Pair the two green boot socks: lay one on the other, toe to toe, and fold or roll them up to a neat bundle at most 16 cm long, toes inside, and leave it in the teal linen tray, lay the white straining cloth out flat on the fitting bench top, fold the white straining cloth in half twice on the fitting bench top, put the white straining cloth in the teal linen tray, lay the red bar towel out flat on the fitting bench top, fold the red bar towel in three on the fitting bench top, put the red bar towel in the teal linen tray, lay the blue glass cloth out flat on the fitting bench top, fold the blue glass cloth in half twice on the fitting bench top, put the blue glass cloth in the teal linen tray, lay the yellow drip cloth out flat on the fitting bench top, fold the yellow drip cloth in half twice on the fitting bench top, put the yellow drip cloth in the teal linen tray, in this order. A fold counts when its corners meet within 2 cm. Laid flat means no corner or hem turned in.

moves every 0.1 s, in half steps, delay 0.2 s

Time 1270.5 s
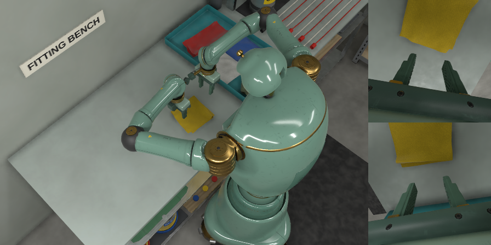C561 R532869496500600492427506569049e598795532 L501869466507600501571495429049e468804395

hold
L502500499
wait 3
R501504492502500499497
R504508485
R504510479503500500500
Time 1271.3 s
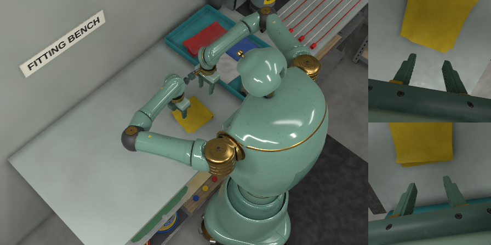C561 R532869496500600491427506569049e598795532 L501869466507600500571495429049e468804396

R505512476506500501497
R504516475
R503518470504500499497
R506520471507500500500 L503500498
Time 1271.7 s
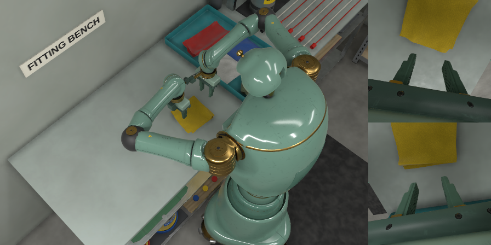C561 R532871493500600493427505569043e596795531 L501869466507600500571495429049e468804396

R506520471507500500497
R504522472507500500500
R504522472506500501497e467522482
R504522472504500499500
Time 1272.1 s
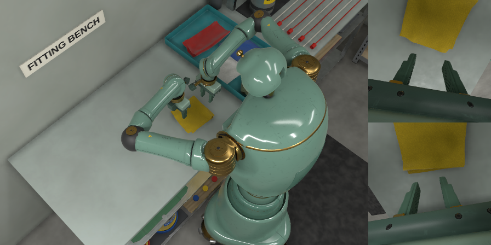C561 R533875487500600497427502569037e592797529 L501869466507600500571495429049e468804396

R501522472504498499497
R503522470
R504522469501500502497
R505522466 L503500498
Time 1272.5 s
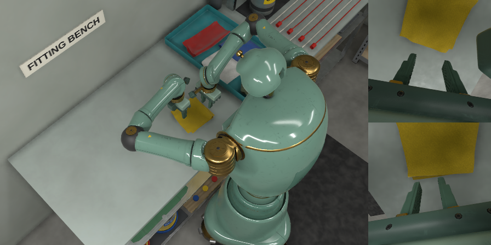C561 R533880482501600500427500569031e586799527 L501869466507600500571495429049e468804396

R504524469502500499497
R504524472502500499500
R502524476500500500497
R502524483
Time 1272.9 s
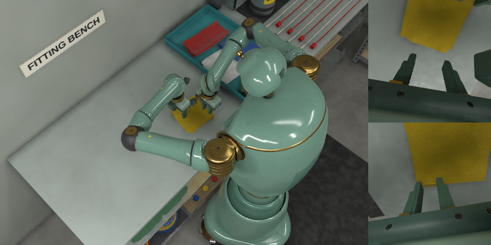C561 R533884476501600501427500569025e583802524 L501869466507600500571495429049e468804396

R503526490500500500497
R501522494
R501516494503500500497
hold
